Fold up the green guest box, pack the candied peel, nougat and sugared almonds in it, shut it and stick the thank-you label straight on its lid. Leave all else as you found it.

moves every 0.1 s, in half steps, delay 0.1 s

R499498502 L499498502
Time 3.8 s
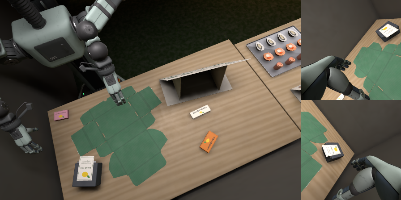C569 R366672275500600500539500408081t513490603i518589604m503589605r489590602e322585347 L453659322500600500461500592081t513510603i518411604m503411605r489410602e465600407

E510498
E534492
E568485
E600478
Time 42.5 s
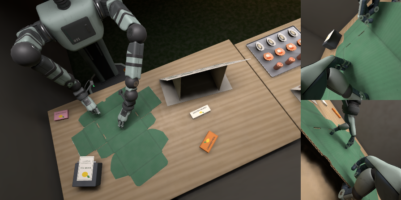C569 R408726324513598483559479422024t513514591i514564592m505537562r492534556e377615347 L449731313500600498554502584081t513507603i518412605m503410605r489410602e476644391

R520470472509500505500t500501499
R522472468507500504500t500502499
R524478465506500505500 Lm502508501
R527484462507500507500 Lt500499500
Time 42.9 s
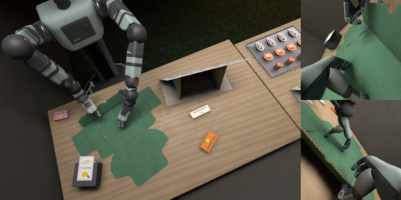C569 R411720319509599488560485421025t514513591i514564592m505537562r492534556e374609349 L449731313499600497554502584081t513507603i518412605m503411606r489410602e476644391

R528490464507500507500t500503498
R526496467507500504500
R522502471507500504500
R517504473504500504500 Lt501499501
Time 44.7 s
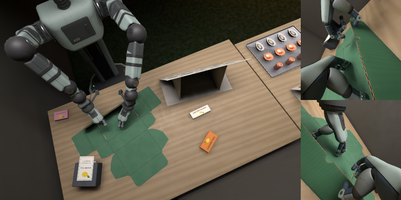C569 R420719308503600495561494421024t514514590i514564592m505537562r492534556e375611348 L449731313500600498554502584081t513507603i518412605m503410605r489410602e476644391

hold
Lm502508502
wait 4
Rt500502499
hold
Lt501500500
Rt500502499
hold
hold
R495498506t501502500
R489496515t501501500
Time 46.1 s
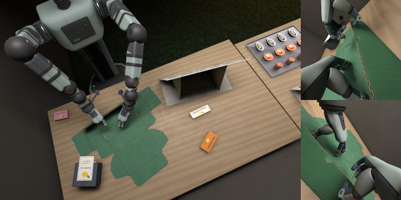C569 R420720308503600495561494421023t514515590i514564592m505537562r492534556e375611348 L449731313500600498554502584081t513507603i518412605m504410605r489410602e476644391

R481494523499500499500
R478496529497500497500
R476498532497500497500 Lm502507502
R477500530497500497500
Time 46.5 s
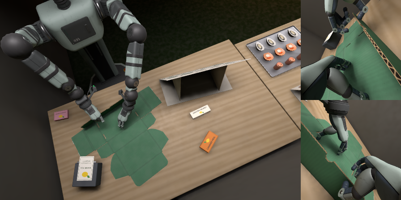C569 R417718312505600494560493421023t515515590i514564592m505537562r492534556e374608350 L449731313500600498554502584081t513507603i518412605m504410605r489410602e476644391

R480502528
R487502523t499499501
R493500513
Lm501507502
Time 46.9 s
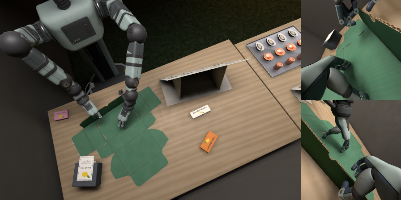C569 R413719318506600493560491421022t514516590i514564592m505537562r492534556e373607350 L449731313500600498554502584081t513507603i518412605m504410605r489410602e476644391

Rt499499500
hold
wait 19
R507500493
R515500481
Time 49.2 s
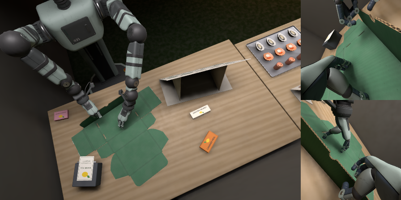C569 R412719318506600493560491421023t513515591i514564592m505537562r492534556e373607351 L449731313499600498554502584081t513507603i518412605m503410605r489410602e476644391

R520500470501500501500
R523500464503500503500
R523504464503500503500
R522506468503500503500 Lm501507501
